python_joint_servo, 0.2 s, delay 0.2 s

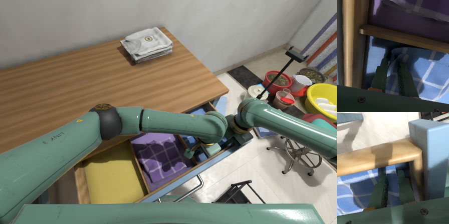R joints 43 54 -60 115 91 -98 -35, 384 -236 718, -7 13 -99, -88 -47 0, 18. L joints 68 -9 -96 82 85 -99 63, 354 -135 718, 4 -6 -100, 88 47 0, 18. Torso joints 254. Base. Head 0 57. Camera 172 0 1274, 54 0 -84, 0 -100 0
right.servo_j([0.750, 0.940, -1.041, 2.010, 1.585, -1.712, -0.611])
right.gripper.move(0.018)
left.servo_j([1.186, -0.155, -1.671, 1.438, 1.491, -1.735, 1.098])
left.gripper.move(0.018)
torso.move(0.254)
base.move(0.000, 0.000, 0.000)
head.move(-0.002, 0.996)

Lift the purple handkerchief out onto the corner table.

right.servo_j([0.753, 0.944, -1.041, 2.017, 1.591, -1.716, -0.606])
left.servo_j([1.188, -0.161, -1.673, 1.445, 1.497, -1.742, 1.111])
base.move(0.000, 0.000, -0.001)
